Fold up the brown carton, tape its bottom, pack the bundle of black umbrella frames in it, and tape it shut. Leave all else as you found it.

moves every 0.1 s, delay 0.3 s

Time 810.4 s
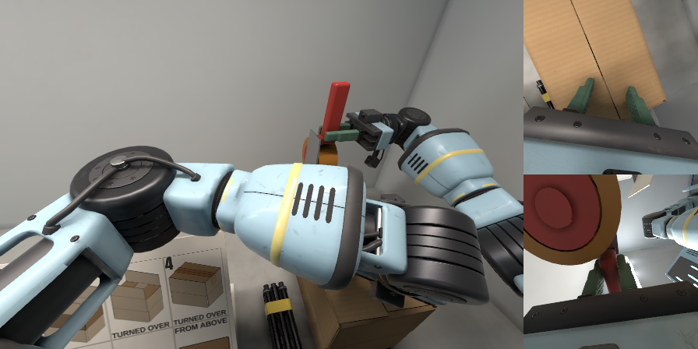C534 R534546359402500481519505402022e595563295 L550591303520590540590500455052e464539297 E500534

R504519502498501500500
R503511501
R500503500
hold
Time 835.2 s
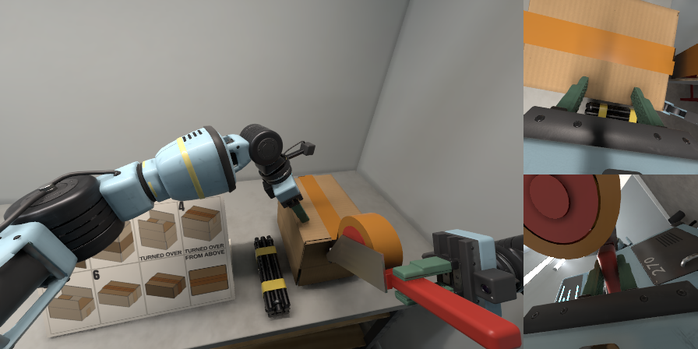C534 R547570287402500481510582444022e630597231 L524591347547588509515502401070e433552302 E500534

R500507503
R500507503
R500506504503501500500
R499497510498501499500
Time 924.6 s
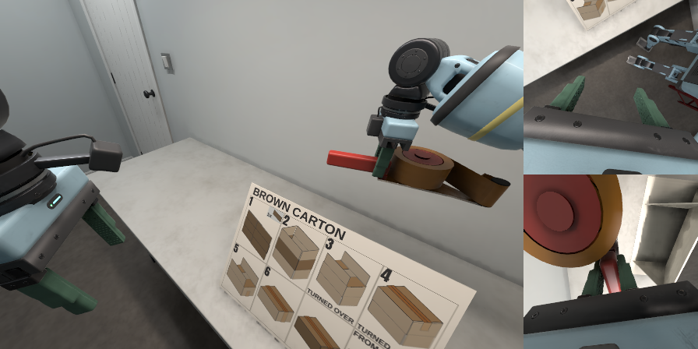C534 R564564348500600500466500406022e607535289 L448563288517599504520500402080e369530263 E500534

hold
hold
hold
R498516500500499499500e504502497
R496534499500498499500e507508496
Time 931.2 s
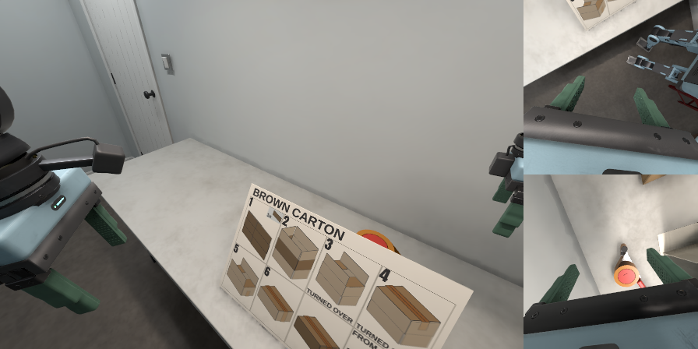C534 R618574324509599493432501427110e637542258 L448564289517599504520500402080e369531263 E500534

hold
hold
hold
hold
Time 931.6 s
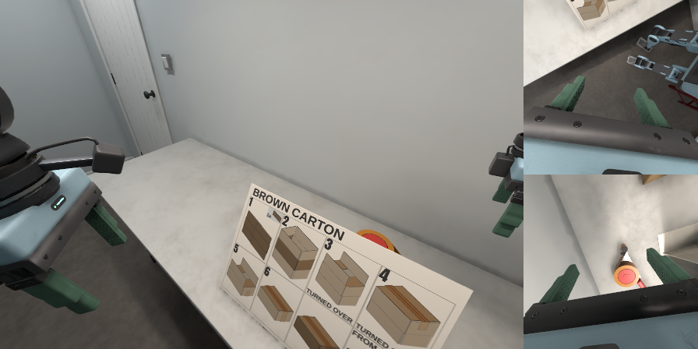C534 R618574324509599493432501427110e637542258 L448564289517599504520500402080e369531263 E500534

hold
hold
hold
hold
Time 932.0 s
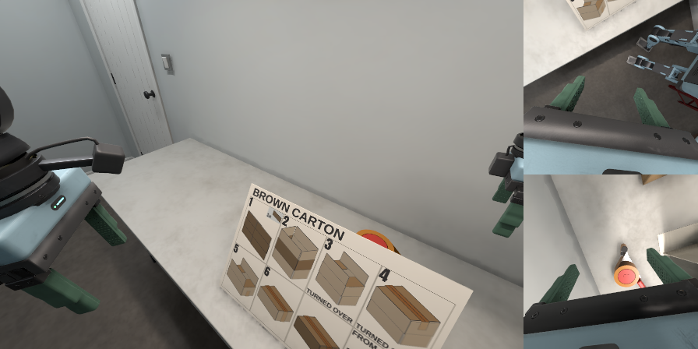C534 R618574324509599493432501427110e637542258 L448564289517599504520500402080e369531263 E500534

done
